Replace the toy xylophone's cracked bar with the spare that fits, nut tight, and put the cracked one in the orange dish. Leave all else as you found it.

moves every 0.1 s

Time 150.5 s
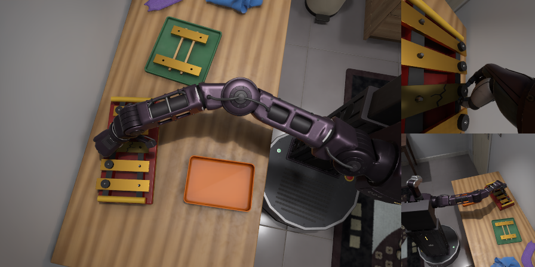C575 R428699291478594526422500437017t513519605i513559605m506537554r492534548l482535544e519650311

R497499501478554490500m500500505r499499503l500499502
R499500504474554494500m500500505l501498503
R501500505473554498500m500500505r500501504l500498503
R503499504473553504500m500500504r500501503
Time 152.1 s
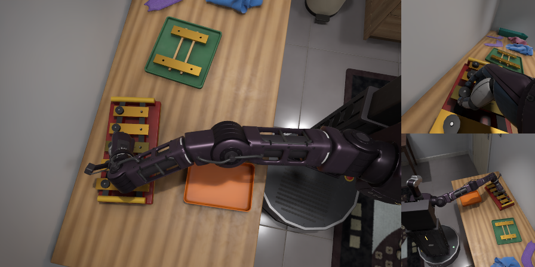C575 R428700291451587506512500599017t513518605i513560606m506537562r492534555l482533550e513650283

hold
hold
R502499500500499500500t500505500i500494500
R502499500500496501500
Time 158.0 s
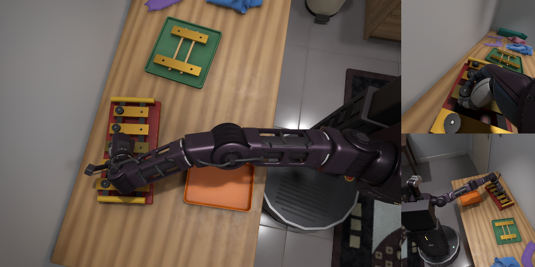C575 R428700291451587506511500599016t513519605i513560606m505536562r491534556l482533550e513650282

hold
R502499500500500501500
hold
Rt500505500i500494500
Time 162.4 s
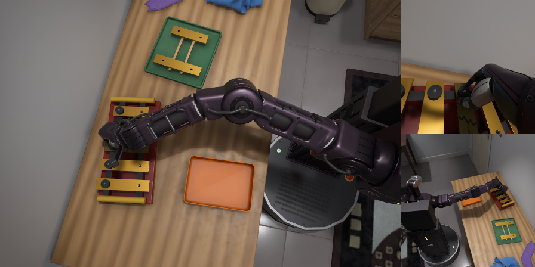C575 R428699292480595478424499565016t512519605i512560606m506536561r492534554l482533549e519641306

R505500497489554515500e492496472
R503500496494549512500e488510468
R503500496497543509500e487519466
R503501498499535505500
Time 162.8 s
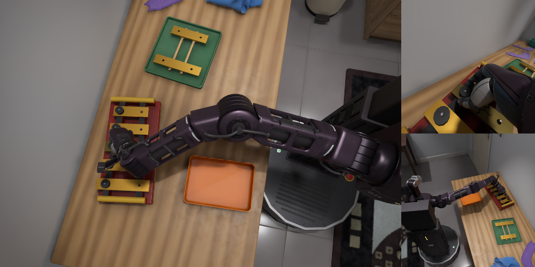C575 R428699291453588491481500598016t512519605i512560606m506536562r492534556l482533550e515642294

R502500498500529502500
R502500498500521501500
hold
hold
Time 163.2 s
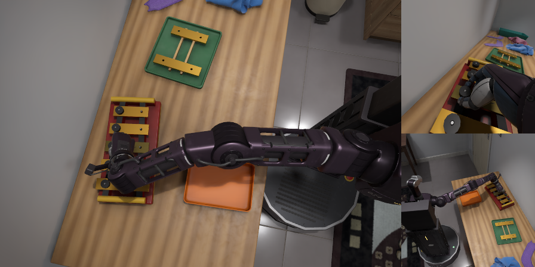C575 R428700291450587506511500599016t512519605i512560606m506536562r492534556l482533550e513650282

hold
hold
hold
R502500500500499500500t500506500i500494500
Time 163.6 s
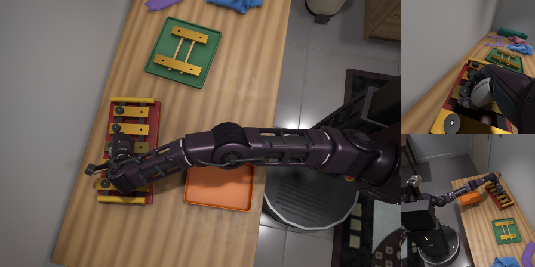C575 R428700291450587506511500599016t512519605i512560606m506536562r492534556l482533550e513649282

R502499501500496500500
R502499502500490500500t500506500i500494500
R502499502500484499500t501503499i501496499
R501499502500475498500t501509497i502491497m500501499r500500498l500500499e508484534
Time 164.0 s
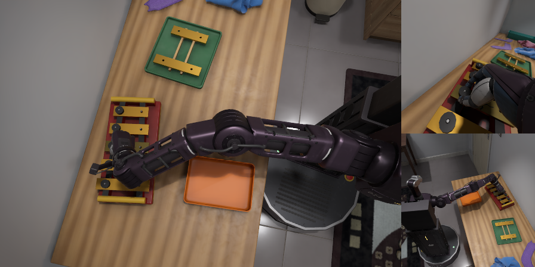C575 R428700291450587500499500600012t513521605i512557606m506536562r492534556l482533550e514646288

R500499502500467496500t501515495i503485495m500500497l500500498
R500499503501462494500t500516495i502484495r500500497l501500498e512483533
R499498502504456490500m500500497l501500498
R498498502508451488500m500500497r500500498l501500498
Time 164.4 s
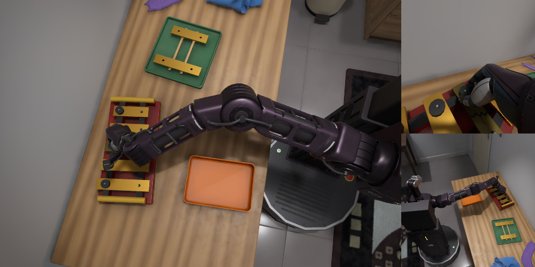C575 R428700292464591479451500587010t513523604i512556605m506536559r492534553l483533548e518640301

R497498500513450487500r500500498
R497497499517450487500m500500497r500500498l500500498
R498498497521449489500
R499498496524448492500m500500497r500500498l500500498
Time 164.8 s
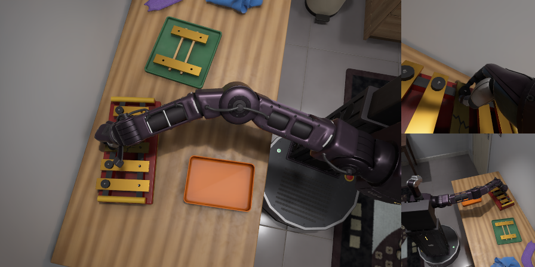C575 R428700291494599486407500536010t513523604i512555605m506536555r492534551l482533546e518646307

R500499495527447496500
R502499495528447501500m500501498r499500498l500501498
R504499495527446506500
R505500497524445510500
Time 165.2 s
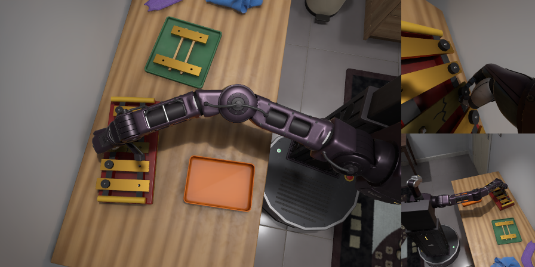C575 R428699291492598519406499465011t513522604i513555605m506537553r492534549l482534544e517650308

R506500498519446512500i502486496r500501499l500501499
R506500500514447512500
R505501501509449511500
R504500501505453509500
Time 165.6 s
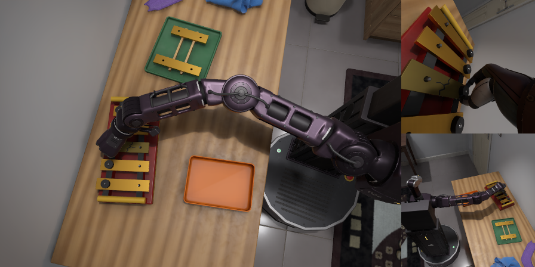C575 R428700291461590521452500412010t513523604i512556605m506537553r492534548l482535543e520653315

R503499500503469506500
R502499499501486503500i503484495r500501499
hold
hold
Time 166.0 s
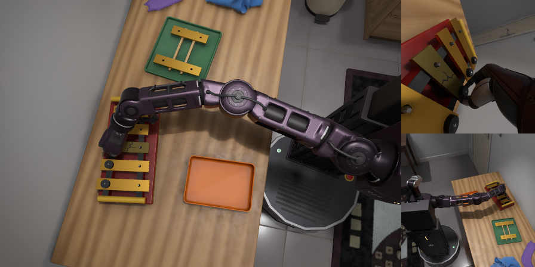C575 R428699291451587510478499402011t514523604i513555605m506537553r492535547l482535543e518658313

hold
R501500498501505499500t499507498i501492498
R501500498500511498500t500501500i499500500
R500499498499525496500t500498500i500502500
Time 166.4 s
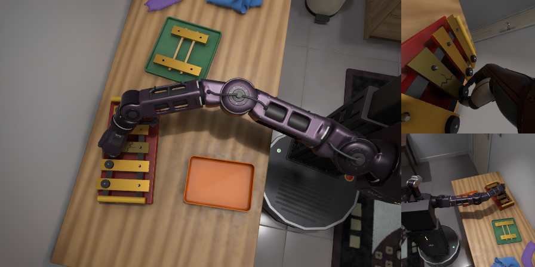C575 R428700291453587513472500404012t513522604i513555605m506537553r492535547l482535543e519657314

R499499498497538493500t501497500i500504500
R498498498493548490500e497480489
R497498498488552489500
R496498499482554489500i500501500m500499503r500500501l500499502
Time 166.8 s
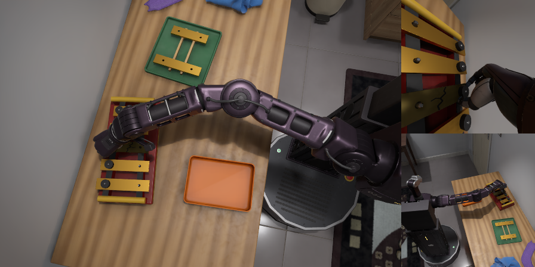C575 R428699291482595526418500442017t514519604i513559605m506537553r492535547l482535543e519650311

R497499501478554490500t499500500m500499506r500499503l500499503
R499499504474554494500m500499507r500499506l501498504
R501499505473554498500l500499504
R503499505473553503500m500500504
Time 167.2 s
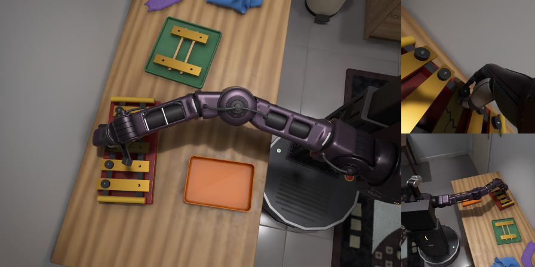C575 R427699291499600497401499512016t513519604i513560605m506536560r492534552l482533547e517650307

R504500503474553507500r500500502l500500502
R505500502477552511500r500500502e504476497
R505500501481551513500l500500501e502478489
R506500499486553515500r500500502l500500501
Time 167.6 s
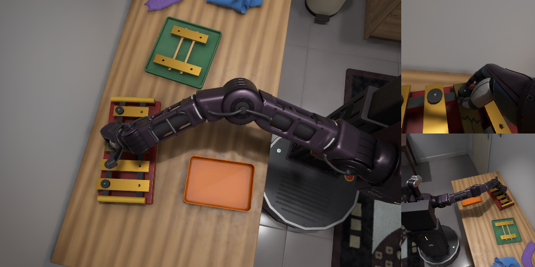C575 R428700292474594477432500573016t513519604i513560605m506536562r492534554l482533549e519641306

R505501497490554515500
R504500496494549512500
R503500497497541508500e487520468
R502500499499532504500
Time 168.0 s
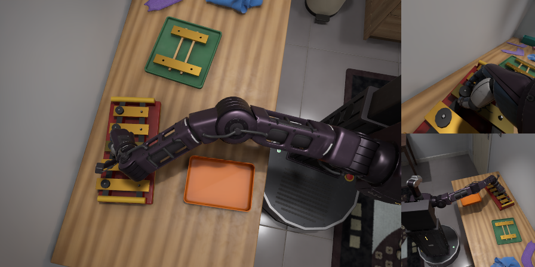C575 R428699291451587494488500599016t513519604i513560605m506536562r492534556l482533550e515644295

R502499499500527502500
R502500498500520501500
R502501497500511500500
hold
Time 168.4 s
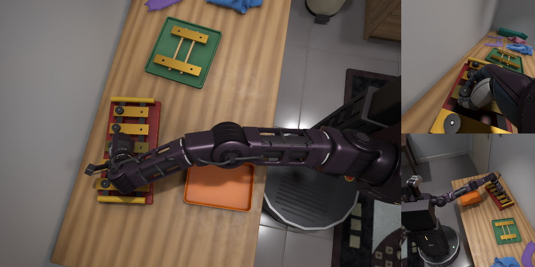C575 R428700291451587506512500599016t513519604i513560605m506536562r492534556l482533550e513650282

R502499500
hold
hold
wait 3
R502499501
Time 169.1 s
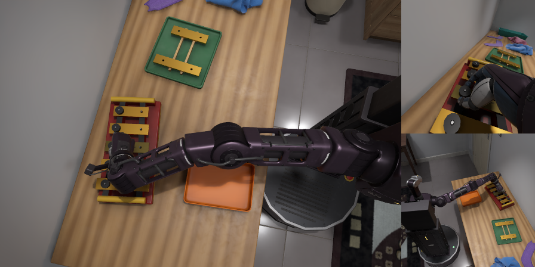C575 R428700291451587506511500599016t513519604i513560605m506536562r492534556l482533550e513650282

hold
hold
hold
R502499500500499500500t500505500i500494500
R502499500500496500500e502494505
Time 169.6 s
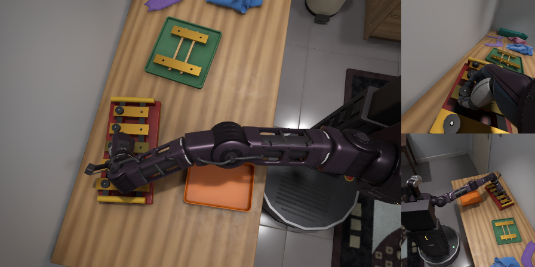C575 R428700291451587505510500599013t513521604i513558606m506536562r492534556l482533550e513650282

R502498501500491500500i500494500e504488515
R502498502500484500500t500502500i500497499e505483524
R501498503500475498500t500507498i501491497m500500499r500500499
R501498503500467496500t500513496i502486495m500500497r500500497l501500498e511480537
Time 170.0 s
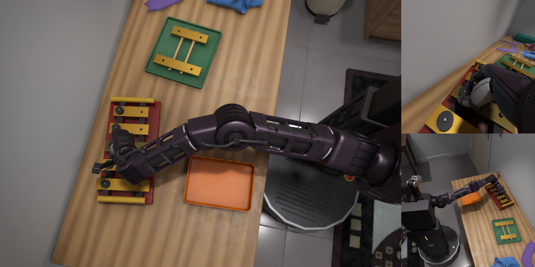C575 R428700292453588493484500599012t513521605i512555605m506536561r492534555l482533550e515644291

R500499502502461494500t500516495i502485495
R499498502505454490500m500500497
R498498502508449487500m500500497r500500498l501500498
R497497501513448486500r500500498
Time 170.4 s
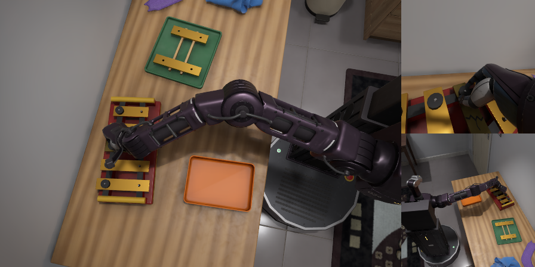C575 R428700292476594476429500570011t514522604i513555605m506536558r492534552l483533547e519640304

R497497499517450487500m500500497r500500498l500500498
R498497497522449489500
R499498496525447492500m500500497r500500498l500500498
R501498495528446497500
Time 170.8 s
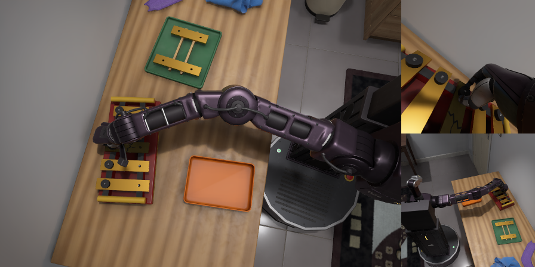C575 R427699291499600499400500507011t514522604i513555605m506536554r492534550l482533545e517649307

R502499495528446502500
R504499496526446507500m500501499r500501498l500501499
R505499497523445510500
R506500498518446512500
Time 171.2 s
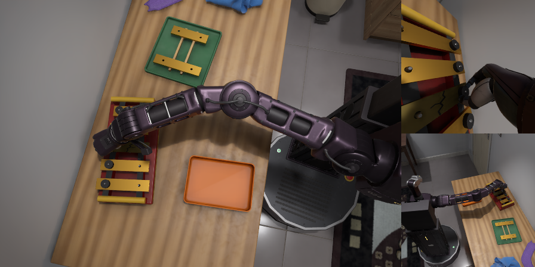C575 R428699291479594526422499438011t514522604i513555605m506537553r492535548l482534544e518650310

R506500500513448512500
R506500502509449510500t499514496r499501499l500501499
R504500502505454508500
R503499500502472505500
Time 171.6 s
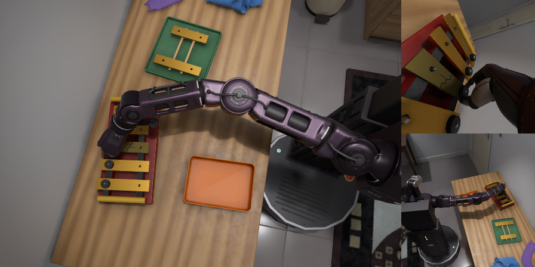C575 R428699291453588512474500403010t514523604i512556605m506537553r491536547l482535543e519656314

R502499499501488503500
hold
hold
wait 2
R502499499
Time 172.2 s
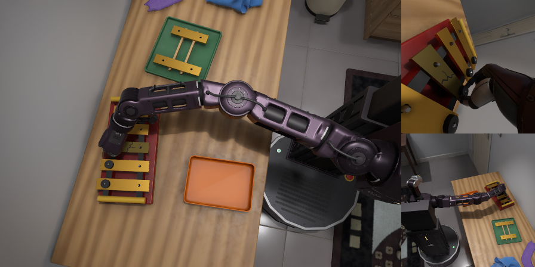C575 R428699291452587510479500402011t514523604i512555605m506537553r491536547l482535543e518658313

R502499498
hold
hold
R501499498500505499500t499509498i502490498
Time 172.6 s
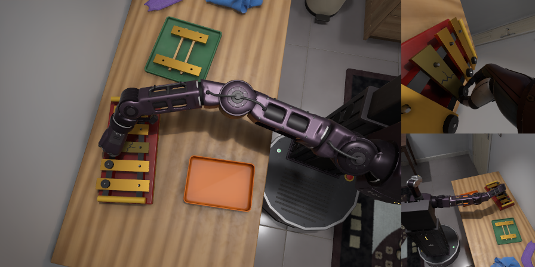C575 R428699291452587511478500402011t513523604i512555605m506537553r491536547l482535543e518658313

R501499498500511498500t500502500i501498500
R500499498499525496500t500499500i500502500
R499499498496538493500t500498500i499503500
R498498498492548490500e498481490
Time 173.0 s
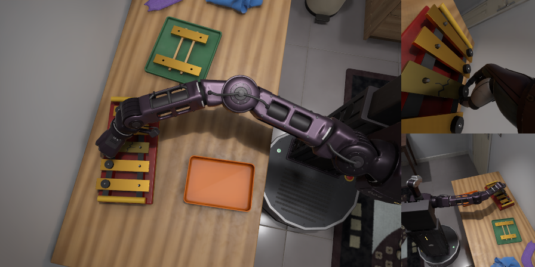C575 R428699291465591524443500418015t513520604i512558605m506537553r491536547l482535543e520653314

R497498498488552489500i500501500
R497498499483554489500
R497499501478554490500m500499504r500499503l500499501
R499499504474555494500
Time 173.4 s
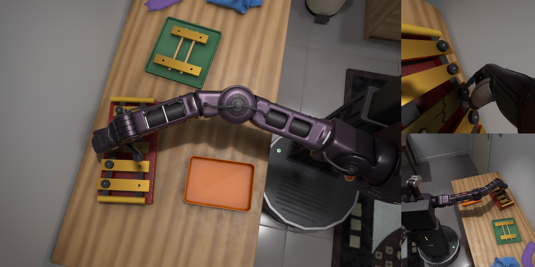C575 R427699291496599514403500476015t513519604i513559605m506537555r491535549l482534543e517651307

R501500505473554498500r500499502
R502499504473553503500r500500501l500500501e503486500
R504499503474552507500
R505500502477551511500i500501500m500500502r500500502l501499502
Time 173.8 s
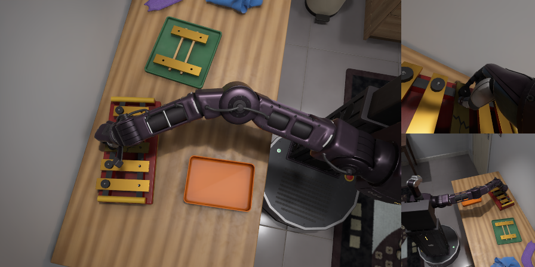C575 R428699292490598482411499546015t513520604i513559605m506536557r491535550l481534544e518646307

R506500501481552513500t500499500m499500503r500499502l501498502
R506501499486554515500m499500504r500499503l501498503
R505501498490555515500e492501474
R503500497494549512500m500500502r500500502e488513470
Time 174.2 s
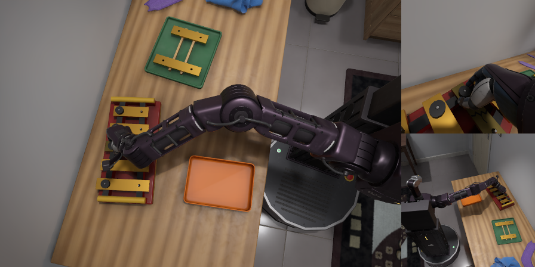C575 R428699291458589484463499593017t513519604i513560605m505536561r491534553l482532547e518640301

R503500497497540508500r500500502l500500501
R503500498499532504500m500501501l500500501
R502499499500527502500
R502500497500520501500r500500501l500500501
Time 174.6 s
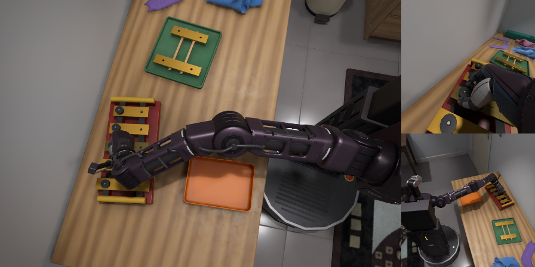C575 R428699292450587503506500600017t513519604i513560605m505537562r492534555l482532548e513647288

R502501497500511500500m500500501
Rl500501501
hold
hold
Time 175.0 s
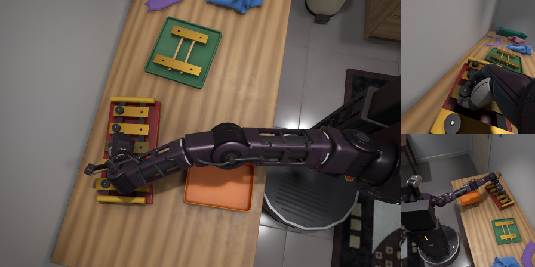C575 R428700291451587506512500599017t513519604i513560605m505536562r492534555l482533550e513650282

hold
hold
hold
R502499501
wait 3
R502499500500498501500t500505500i500495500
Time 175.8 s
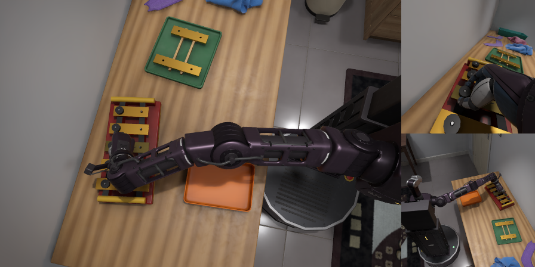C575 R428700291451587506512500599017t513519604i513560605m505536562r492534555l482533550e513650282

R502499500500496501500e501493506
R502499501500491500500i500495500e503488513
R502498502500485499500t500501500i500498500
R501499503500475498500t500506498i501493498m500500499r500500499e508482533
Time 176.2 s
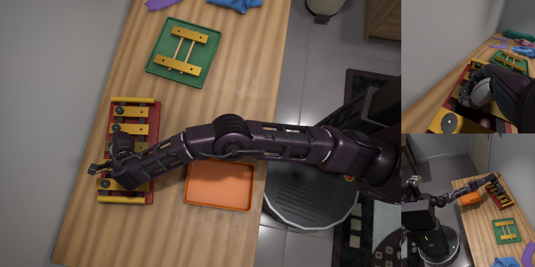C575 R428699291450587502503500600013t513521605i512557606m505536562r492534555l482533550e514646288

R500499503500466496500t501512497i502488497m500500497r500500498l501501498
R500499503502459493500t501516495i503485495
R499498502505453489500i502486496m500500497r500500497e511491531
R498498502509449487500m500500497l500500498
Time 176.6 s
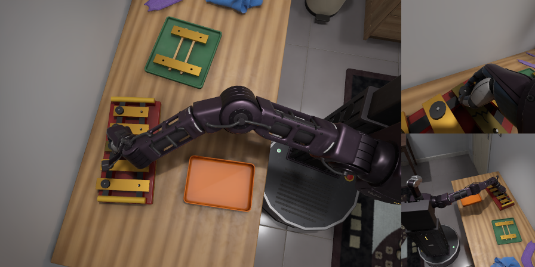C575 R428700292465591479449500586011t514523604i514555605m505536559r492534553l482534548e518640302

R497497501513449487500r500500498
R497498499517449487500t499514496i502485495m500500497r500500498l500500498
R498498497522449489500r500500498l500500498
R499498496526447492500
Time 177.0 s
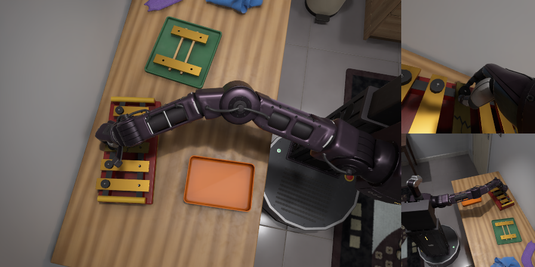C575 R428699292492598483409500542011t514522604i513555605m505537556r492534551l482534546e518646307

R501499495528446497500t499515496i502486496m500500498r500500498l500501498
R502499496528445502500
R504499496526445507500
R505500497523445510500m500501498r500501499l500501499
